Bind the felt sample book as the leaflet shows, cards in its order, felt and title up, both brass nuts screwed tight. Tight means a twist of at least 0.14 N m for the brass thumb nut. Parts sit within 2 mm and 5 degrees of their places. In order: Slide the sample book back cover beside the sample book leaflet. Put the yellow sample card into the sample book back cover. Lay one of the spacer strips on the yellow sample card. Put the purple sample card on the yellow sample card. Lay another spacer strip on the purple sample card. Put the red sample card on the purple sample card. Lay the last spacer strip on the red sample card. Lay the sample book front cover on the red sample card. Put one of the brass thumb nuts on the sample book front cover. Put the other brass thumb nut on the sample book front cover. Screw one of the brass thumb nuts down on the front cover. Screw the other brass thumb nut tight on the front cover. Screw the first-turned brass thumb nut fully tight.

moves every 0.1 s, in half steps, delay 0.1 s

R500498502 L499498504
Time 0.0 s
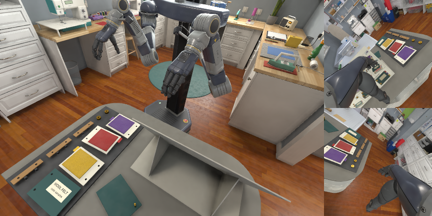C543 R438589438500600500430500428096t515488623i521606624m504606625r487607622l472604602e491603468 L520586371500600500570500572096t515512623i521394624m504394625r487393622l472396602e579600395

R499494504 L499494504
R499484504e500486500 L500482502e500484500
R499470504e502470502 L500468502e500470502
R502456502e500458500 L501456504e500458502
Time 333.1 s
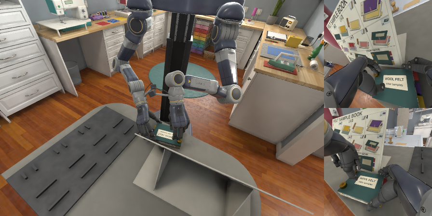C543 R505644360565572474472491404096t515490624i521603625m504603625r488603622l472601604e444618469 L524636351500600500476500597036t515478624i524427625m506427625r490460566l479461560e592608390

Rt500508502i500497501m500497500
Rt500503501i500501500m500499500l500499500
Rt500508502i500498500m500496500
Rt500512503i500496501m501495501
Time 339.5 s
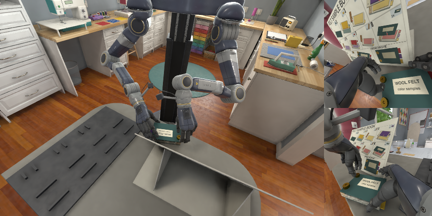C543 R506642361567569472489473404096t515487622i521607624m504608625r487608621l473602603e430610465 L532637349500600500476500597036t515478624i524427625m506427625r490460566l479461560e598610394

hold
hold
L499506504
L497514504
L497518504
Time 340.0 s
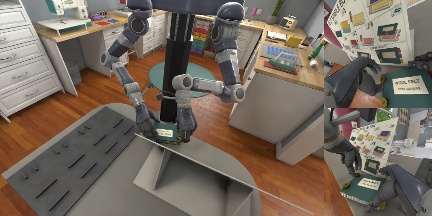C543 R506642361567569473489473404096t515487622i521607624m504608625r487608621l473602603e430609465 L532638349500600500476500597036t515478624i524427625m506427625r490460566l479461560e598610395

L500516502e506502503
L502510502
hold
hold
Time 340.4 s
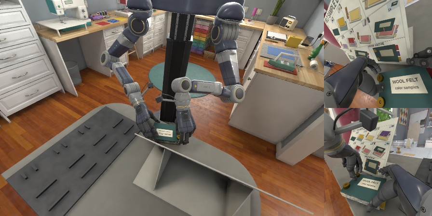C543 R506642361567569473489473404096t515487622i521607624m504608625r487608621l473603603e430610465 L532642349500600500476500597036t515478624i524427625m506427625r490460566l479461560e599611395

hold
Lt500492500i500508500m501508500
L502502500t500489500i500511500m501512500
L502502502t500489500i500512500m500512500
L502502502500508500500t500498500i500501500m500501500
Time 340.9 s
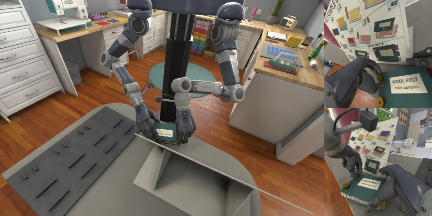C543 R506642361567569473489473404096t515487622i521607624m504608625r487608621l472603603e430610465 L532642349500600500476500597018t515470624i524436626m507438625r490460566l479461560e599611396

L500502502500542500500t500495499i499502499m500501499r500500498l500499498
L500502502500578500500t500492498i499504499m500504498r500500497l500500497e574486516
L502502502500596500500t500491498r500500497e589470513
L502502500500600500500t500492498i500504499r500500497l501500497e586458506
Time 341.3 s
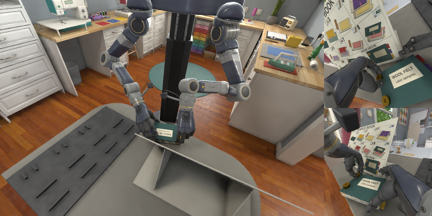C543 R506642361567569473489473404096t515487622i521607624m504608625r487608621l472603603e430610465 L531642349500600500524500597010t516465624i523440625m506440624r490460563l479461557e611607398

L502502502500600502500t500492498i500504499m500504499r500500497e578444494
L502502502502600502500t499491497m500505498r500500497l501499498e565432480
L502502502502596500500r500500497l500499498
L502502502500590502500i499502499m499506498r500499497l500500498
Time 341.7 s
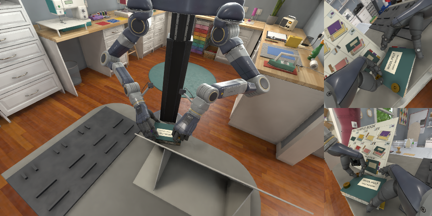C543 R506642361567569473489473404096t515487622i521607624m504608625r487608621l472603603e430610465 L531642350501600501578499563005t518462623i523443624m506440624r490460560l479460555e623598396

L502502500500586502500t498493498l500500498
L500500500500586502500r500499498l500499498
L500500502500592502500i500501500m500505499r500499498l500499498
L500500502500596502500t497493498
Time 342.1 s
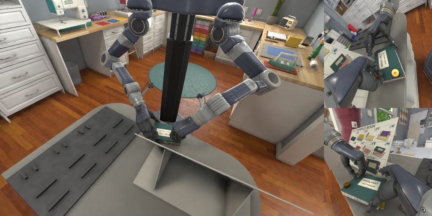C543 R506642361567569473489473404096t515487622i521607624m504608625r487608621l472603603e430610465 L531642350501600500600499503004t520462623i522445623m505441624r490459557l479460552e624587388

L499500504502600500500
L497500504502594500500i500501500m501506498r499499499l500499499e425476447
L497500504500560500500t497492498
L500498502500522500500t497492497i500501500
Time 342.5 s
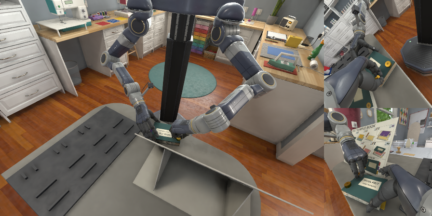C543 R506642361567569473489473404096t515487622i521607624m504608625r487608621l472604603e430610465 L531642350500600500578500437002t519461623i523446623m506442625r490457556l478459551e609583377

Lt497494498
Lt498501500i500499501m500502500
Lt499504502m500499501r500500502l500500501
R500494502 Lt499506502i501497501m500497501
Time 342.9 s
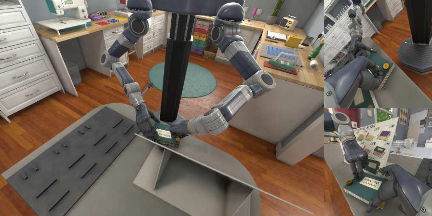C543 R506642361567569473489473404096t515487622i521607624m504608625r487608621l472604603e430610465 L531642350500600500577500436000t516458622i523444624m506445624r490457556l478458551e609583377

R500486502 Lt499511502i501491501m500491501r500501505l501501504
R502480500506502499500 L500494500t499516501i501486501m500486501r500501505l501502506
R506482503514506499500 L498486502t499516501i501486501m500486501r500501505l500501506
R509488504521508498500 L498480502i500491500m500491500r500501505l500501505
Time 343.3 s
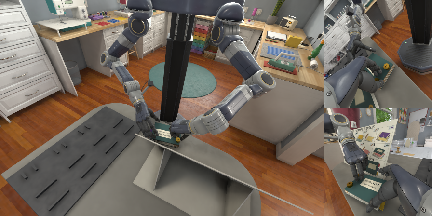C543 R506639361567569474488476404096t515487622i521607624m504608625r487608621l472604602e430610465 L531641350500600500577500436022t515471624i524434626m506434625r490458561l479460556e609583377

R507496503521510498500 L500478502r500501504
R506500503514508499500 L502484502500474500500
L502492500500432500500e555510533
L502498502500408500500e571514546
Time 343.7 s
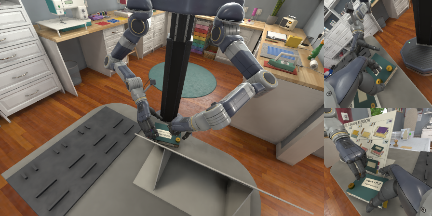C543 R507638362567571479481489402096t515487622i521607624m504608625r487608621l472604602e435613464 L531637350501600500590500456036t515479625i524428625m506428625r490459566l479461560e615583380

L502500502500402500500e566512547
L502500502500404502500e553506541
R500498502 L500498502500412502500e537502531
L499500504500418500500e518510522
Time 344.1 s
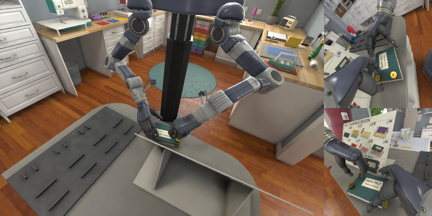C543 R507638362567572479482489402096t515487622i521607624m504608625r487608621l472604602e435613464 L531638350500600500597500524036t515479625i524428625m506428625r490459566l479461560e626584389

L499500504500420500500
L500498502500418500500
L500498500500410500500
L500498500500404500500
